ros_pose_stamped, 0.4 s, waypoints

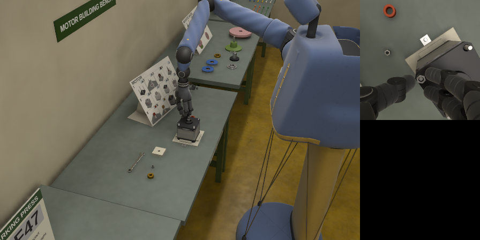R 649 -126 132, 0 0 -100, -67 75 0, 13, tips 0 -19 177, 15 17 178, -15 17 178. Base. Camera 417 1676 1319, 11 -82 -56, -99 -14 0
pose: {position: {x: 0.6489, y: -0.1256, z: 0.1318}, orientation: {x: 0.357, y: -0.934, z: -0.001, w: 0.000}}
gripper: {position: 0.0130}
thumb: {thumb_x: 0.0000, thumb_y: -0.0185, thumb_z: 0.1768}
index: {index_x: 0.0152, index_y: 0.0169, index_z: 0.1780}
middle: {middle_x: -0.0152, middle_y: 0.0170, middle_z: 0.1778}
base: {forward: 0.0000, left: 0.0000, turn_left: 0.000}

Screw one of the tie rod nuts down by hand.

pose: {position: {x: 0.6466, y: -0.1233, z: 0.1321}, orientation: {x: 0.694, y: -0.720, z: -0.001, w: -0.002}}
gripper: {position: 0.0131}
thumb: {thumb_x: 0.0000, thumb_y: -0.0188, thumb_z: 0.1769}
index: {index_x: 0.0152, index_y: 0.0161, index_z: 0.1781}
middle: {middle_x: -0.0152, middle_y: 0.0171, middle_z: 0.1778}
base: {forward: -0.0001, left: -0.0001, turn_left: 0.000}
